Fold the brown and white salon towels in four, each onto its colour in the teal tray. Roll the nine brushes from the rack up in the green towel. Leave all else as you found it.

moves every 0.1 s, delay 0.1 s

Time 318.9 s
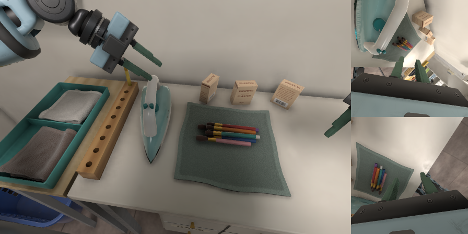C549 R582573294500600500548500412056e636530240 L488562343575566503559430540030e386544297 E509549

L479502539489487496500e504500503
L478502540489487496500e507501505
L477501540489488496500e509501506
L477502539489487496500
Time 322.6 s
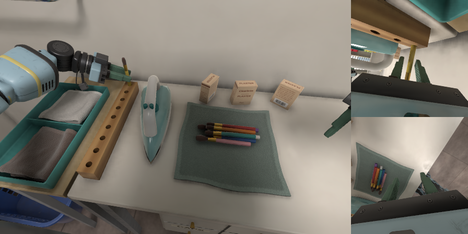C549 R582573294500600500548500412056e636530240 L459597386587547518480500598030e397563301 E509549

L500500500500500500491
hold
hold
hold
L500500500500500500492
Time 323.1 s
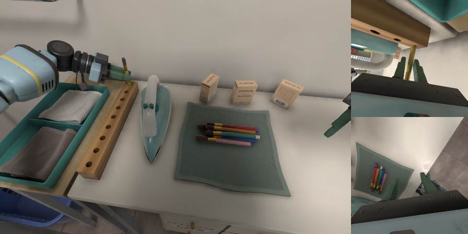C549 R582573294500600500548500412056e636530240 L459597386587547518480500598021e397562301 E509549

hold
hold
hold
L500500500500500500494
hold
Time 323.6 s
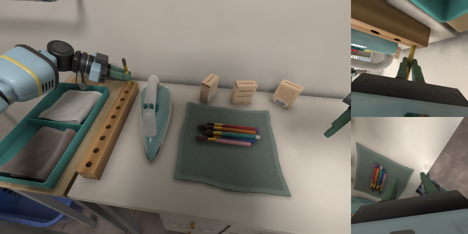C549 R582573294500600500548500412056e636530240 L459597386587547518480500598013e397562301 E509549

hold
hold
L500500500500500500496
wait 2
L500495500
L500490500
L500486500
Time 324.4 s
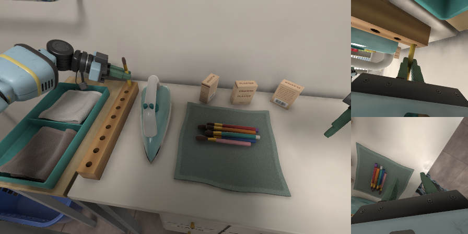C549 R582573294500600500548500412056e636530240 L459596386587547518480500598011e397562301 E509549

L500485500
L499484500
L499482501e498489501
L500481500e498488501
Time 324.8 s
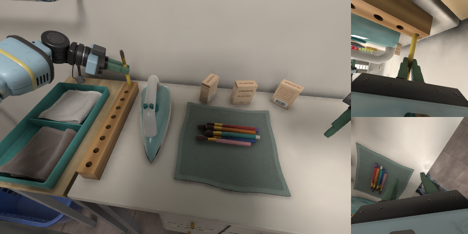C549 R582573294500600500548500412056e636530240 L459589386587547518480500598011e395560301 E509549

L501480499501501500500e498489501
L504476498505503502500
L508471497508506505500
L513466495510507506500
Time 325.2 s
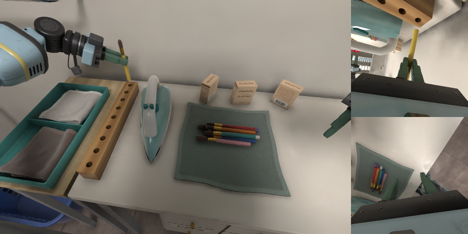C549 R582574294500600500548500413056e636530240 L460579386586548518483495598011e394555301 E509549

L518466493510507506500
L519472493510506505500
L519479492511507505500
L518488489512510505500
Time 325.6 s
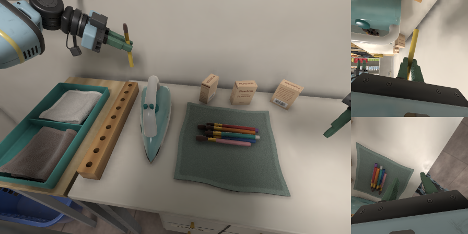C549 R582574294500600500548500412056e636530240 L468566383583553517494479598011e395548302 E509549

L517493485513512504500e499494500
L516497481513513504500
L515497477513513504500
L515498473513513504500
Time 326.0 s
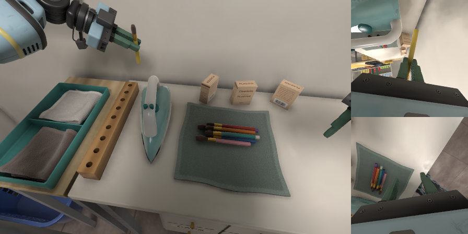C549 R582574294500600500548500412056e636530240 L475563376582555512513460591011e394545302 E509549

L514499470513513505500
L514499468513514505500
L514498467512514504500
L514499466512513504500
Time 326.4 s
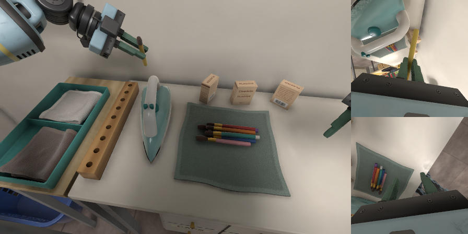C549 R582574294500600500548500412056e636530240 L481563362581559508533445576011e390545299 E509549

L513499466513513504500e491495494
L514499466513514504500
L514499467513514505500
L514499470513513505500
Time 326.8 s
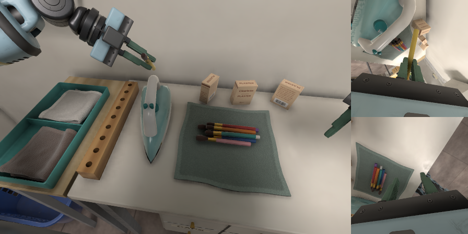C549 R582573294500600500548500412056e636530240 L487562347578563503550434556011e387544297 E509549

L514500472513513504500
L515500476512513504500
L515501480512513505500
L515501485513514505500
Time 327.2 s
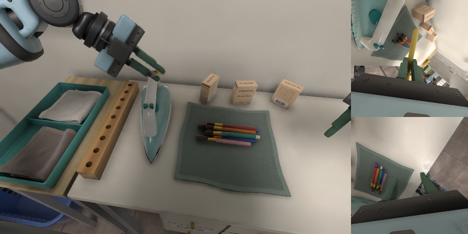C549 R582573294500600500548500412056e636530240 L493562336574567502563429531011e387543297 E509549

L516501490513514504500
L516500494512514503500e514495509
L517501496510514502500e515495509
L516502497509514502500e516498509
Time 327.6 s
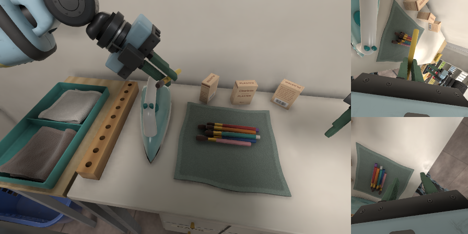C549 R582573294500600500548500413056e636530240 L500562332570571499571430503011e392540300 E509549

L516502497510514502500e517500509
L516504497510514502500
L516505497510514502500
L516506497510514502500
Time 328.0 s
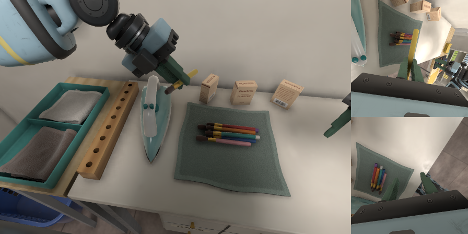C549 R582574294500600500548500412056e636530240 L507564330568574495571433478011e399541304 E509549

L516507498510514502500
L516508498510514503500
L516508498510514503500
L515509498510514502500
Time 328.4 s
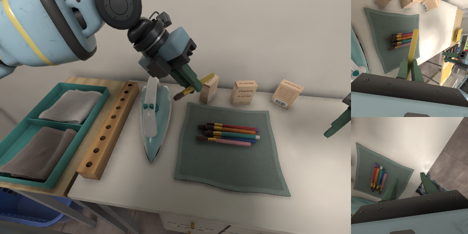C549 R582574294500600500548500412056e636530240 L514567329563577492566441453011e407542308 E509549

L515510499509514502500
L515511499509514502500
L515511499510514502500
L515511500510514502500e517499504
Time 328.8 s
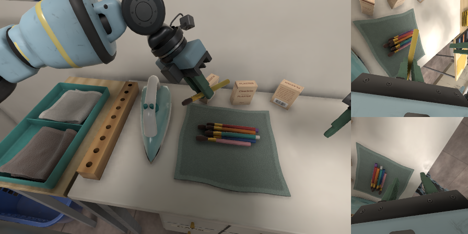C549 R582573294500600500548500412056e636530240 L521572329559580490555451432011e415543310 E509549

L515511500510514502500
L514511500510514502500
L514512501510514502500
L514513502510515502500
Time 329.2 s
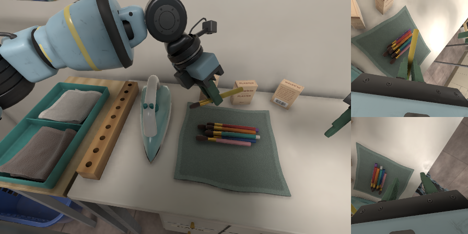C549 R582573294500600500548500412056e636530240 L527576328555583490539464415011e423543312 E509549

L515514502510515502500
L515514503510514503500
L514513503509513502500
L508508502506508501500
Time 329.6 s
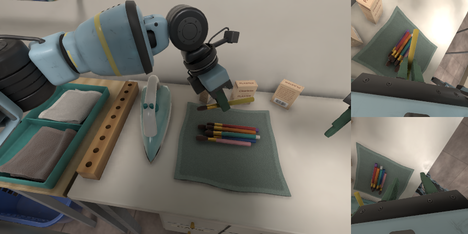C549 R582573294500600500548500412056e636530240 L534582329549586491520479404011e432545312 E509549

L503503501
L500500500
hold
L501501500500501500500
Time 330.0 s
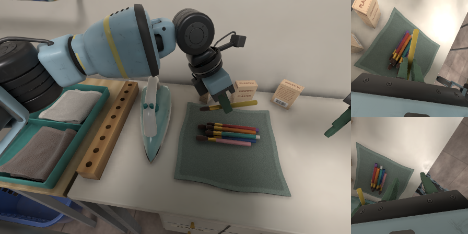C549 R582573294500600500548500413056e636530240 L535584330549587492516482403011e435546313 E509549

L507507502502504500500
L512514503505508500500
L514518503506510500500e516505499
L514517504506511500500e516504499
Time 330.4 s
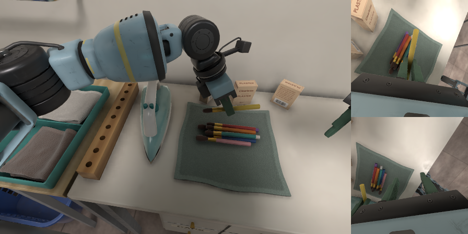C549 R582573294500600500548500412056e636530240 L538588331548587492507487401011e438547313 E509549

L512516503506511500500
L510517502506511500500
L507515502507510500500
L504516501506509500500
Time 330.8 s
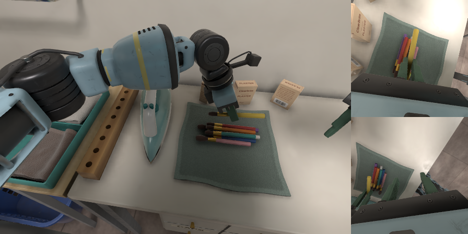C549 R582573294500600500548500412056e636530240 L543595332547588492491495401011e444550312 E509549

L502515500503506500500
L501514500
L500513500
L500513500
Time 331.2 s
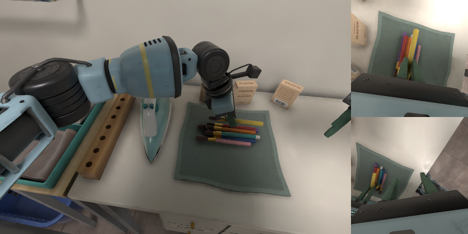C549 R582573294500600500548500412056e636530240 L544602332546588492484500401011e446554311 E509549

L499513500
L499512500
L500512501
L500511501
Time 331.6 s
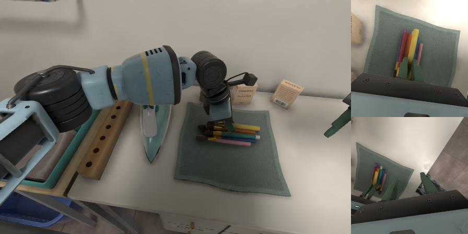C549 R582573294500600500548500412056e636530240 L544607332546588492484499401011e446557311 E509549

L500507500
hold
hold
hold
L500500500500500500514
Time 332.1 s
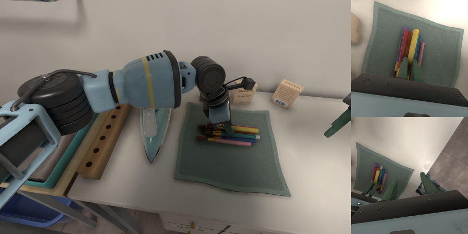C549 R582573294500600500548500412056e636530240 L544610332546588492484499401011e446559311 E509549

hold
L500500500500500500508
hold
L500498500
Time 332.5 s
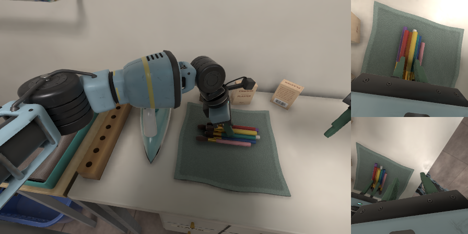C549 R582573294500600500548500412056e636530240 L544610332546588492484500401021e446559311 E509549

L500495500
L500491500500500500504
L500485500e499489502
L500480500500500500503e499486502
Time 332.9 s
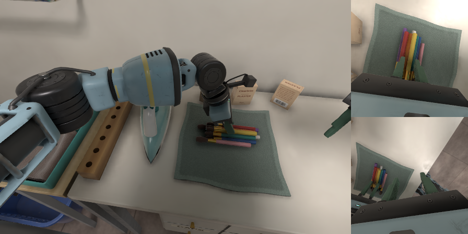C549 R582573294500600500548500412056e636530240 L544607332546588492484499401025e446558311 E509549

L500477500e499486502
L500481500
L499491500
hold
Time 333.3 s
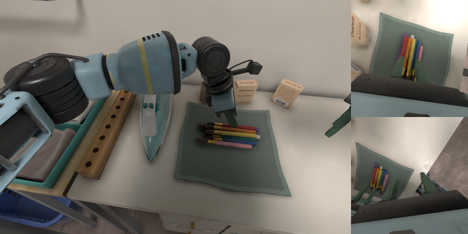C549 R582573294500600500548500412056e636530240 L544598332546589492484500401028e445552312 E509549

hold
hold
B500498500
B500492500
B501485500
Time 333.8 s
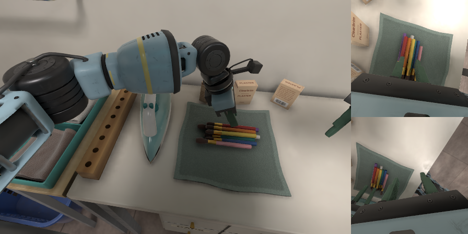C549 R582573294500600500548500412056e636530240 L544598332546588492484499401028e445551312 E509549

B501478500
B501473500
B502469500
B502468500
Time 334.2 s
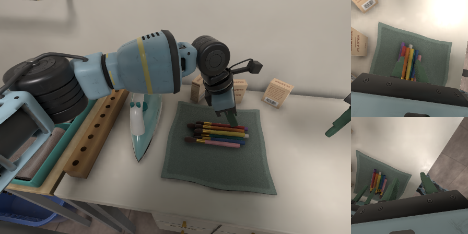C549 R582573294500600500548500412056e634530240 L544598332546588492484499401028e444551312 E509549

B502469500
B501472500
B501476500
B501482500
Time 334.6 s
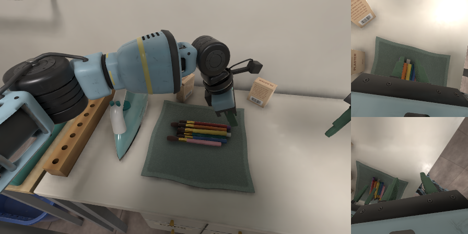C549 R582573294500600500548500413056e634530240 L544598332546589492484499401028e444551312 E509549

B501490500
hold
hold
hold
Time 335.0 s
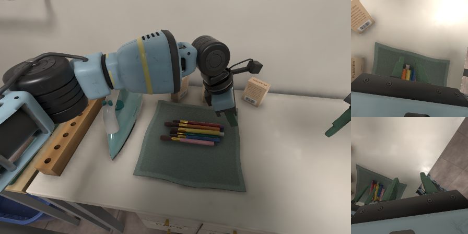C549 R582573294500600500548500413056e636530239 L544598332546589492484499401028e445551312 E509549

hold
hold
hold
L500500500
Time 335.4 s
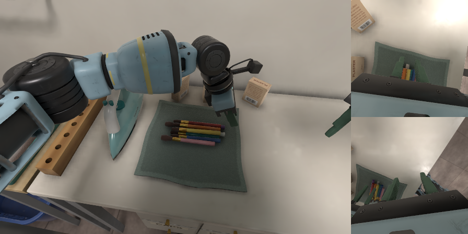C549 R582573294500600500548500412056e636530240 L544598332546588492484499401028e445551312 E509549

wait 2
R491506500500504500497 L480496492501500503505
R482511501500509500493 L460492483501500506500
R478513501500511500500 L451491481501500508500
R479514500500510500497 L454493481501500508500e464485499
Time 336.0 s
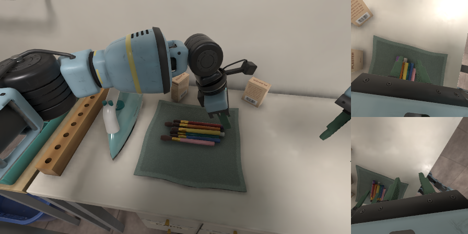C549 R578575294500600500543500410049e634530242 L535596329542590493484500401033e438550312 E509549

R481516500500510500500 L458495482501500508500
R481515500500511500497 L460496483501500508504
R480515500500511500500 L462499484500500508500
R480516500500510500497 L464499485501500508503
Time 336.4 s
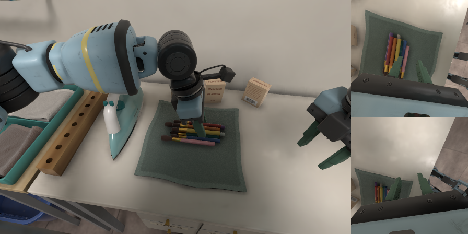C549 R570582294500600500528500404043e631531249 L517594321532595495484500401037e423545312 E509549

R480516501500510500500 L467500486501500508500
R480516501500510501500 L470501486501500508500e484490496
R480517501500509501500e488502516 L473503487500500507500
R479519500500508500500 L474506488500500506500
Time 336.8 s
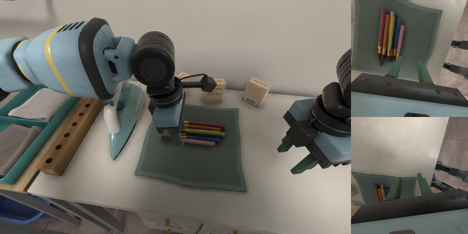C549 R561588295500600500512500401040e627532256 L503594315521598497484500401040e414541310 E509549

R477519501501507500500 L475510489501500506500
R476522500500507500500 L475515489501501506500
R476522500500507500500 L477517489500501506500
R477521501500507500500 L479519490500500505500
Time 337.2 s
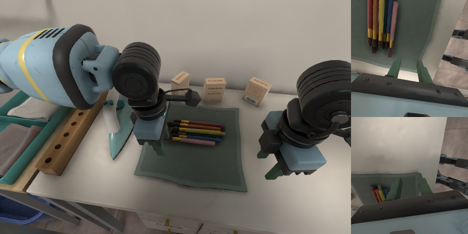C549 R551597295500600500501500400040e621534264 L492597310512599498484500401040e408541308 E509549

R480520501500507500500 L482519491501500505500
R483519500500507500500 L484519493501500505500
R488517499501507501500 L489517495501500506500
R493516500501506501500e494505505 L492515497500500505500
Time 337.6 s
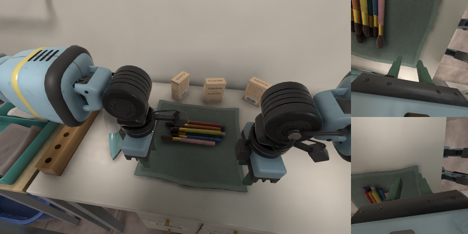C549 R542606295501600500490500400040e614538271 L483606306505600499484500401040e404544306 E509549

R497514500500504500500 L497512498500500503500
R499511500 L499511499
R500510500 L500511500
R500510500 L500510500
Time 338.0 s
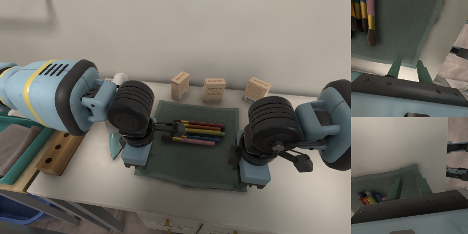C549 R540612295500600500484500401040e612541273 L481612305500600500484500401040e405546307 E509549

R500509500 L500509500
R500508500 L500508500
R500506500 L500507500e502500501
R500505500 L500506500
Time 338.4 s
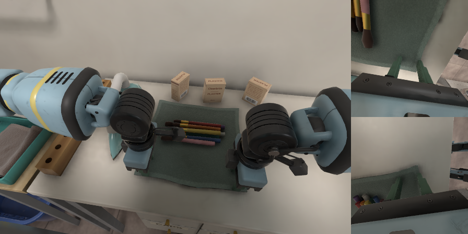C549 R540616295500600500484500401040e612543274 L481616305500600500484500401040e405549307 E509549

R500504499
L500503500
hold
hold
R500504500500500500495 L500503501500500500495
